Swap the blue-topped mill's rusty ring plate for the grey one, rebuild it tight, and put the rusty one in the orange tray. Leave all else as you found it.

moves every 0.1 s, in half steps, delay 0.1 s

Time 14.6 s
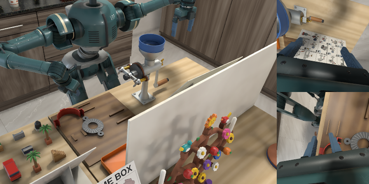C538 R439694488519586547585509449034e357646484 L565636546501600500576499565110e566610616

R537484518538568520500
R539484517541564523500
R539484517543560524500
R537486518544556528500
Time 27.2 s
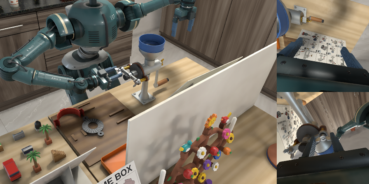C538 R490677512577500564439474575041e376656472 L565636546501600500576499565110e566610616

R502500499446500454500e501510502
R503500497423500436500
R503500497418500431500
R503500497420502433500
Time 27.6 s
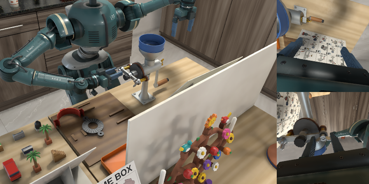C538 R490677512577500564437520575041e375658473 L565636546501600500576499565110e566610616

R501498497420502431500
R501498497420500431500
R501498497420500431500e497514505
R501498497420502431500
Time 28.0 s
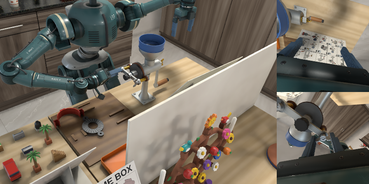C538 R490676511577500564465584542041e374662474 L565636546501600500576499565110e566610616

R501498497420502433500
R499498498420502433500
R499498498420500433500
R499498498420500433500
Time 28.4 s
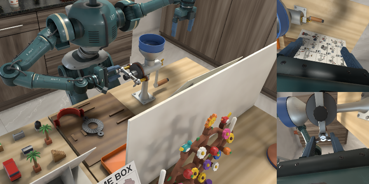C538 R490676511577500564514597483041e373666476 L565636546501600500576499565110e566610616

R500498500420500433500
R500498500420500433500e497520509
R498500501420500433500
R498500501420500431500
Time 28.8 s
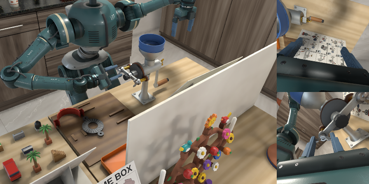C538 R490675512577501564555551434041e372671478 L565636546501600500576499565110e566610616

R498500501420500431500e497522511
R497502499442500449500
R497502497474500479500
R497500497
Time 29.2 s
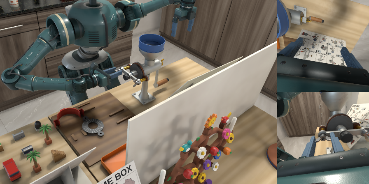C538 R490675512577500564563482424041e372675481 L565636546501600500576499565110e566610616

hold
hold
R497500499
R488500489
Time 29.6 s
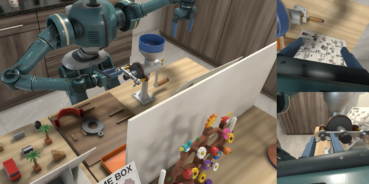C538 R489675511577500564562479425041e371675481 L565636546501600500576499565110e566610616

R476502476499500503500
R464512453488496510500
R460524431472490519500
R466536410455484529500
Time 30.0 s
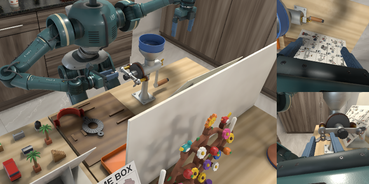C538 R484676506577505564563478426041e367671481 L565636546501600500576499565110e566610616

R475546399445480538500
R477550392438480542500
R476548388436480543500
R474546384437480545500
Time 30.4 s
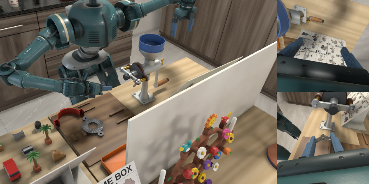C538 R477685485561548564579471446041e373664475 L565636546501600500576499565110e566610616

R474544384438480542500
R474542382436478543500
R474540384436478543500
R475544386437480541500
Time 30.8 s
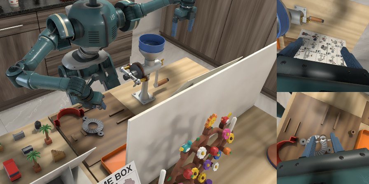C538 R471695459530587538594480472041e387661469 L565636546501600500576499565110e566610616

R477552394442480537500e541486489
R484568429462486526500e528500495
R494582466481492512500
R499576490491496505500
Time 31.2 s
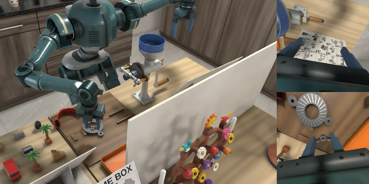C538 R466706438502600504599498489041e396658466 L565636546501600500576499565110e566610616

R501556497
R503538501
R501526502
R501512502
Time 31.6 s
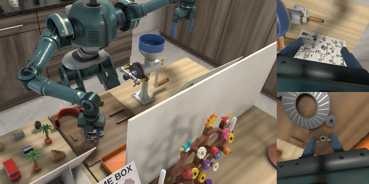C538 R466719437500600500600500490041e397663467 L565636546501600500576499565110e566610616

R500504500
hold
hold
R500504500500500500514
R500504500500500500507
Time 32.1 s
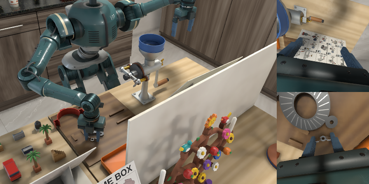C538 R466721437500600500600500490041e397663467 L565636546501600500576499565110e566610616

hold
hold
R501486502
R500466500
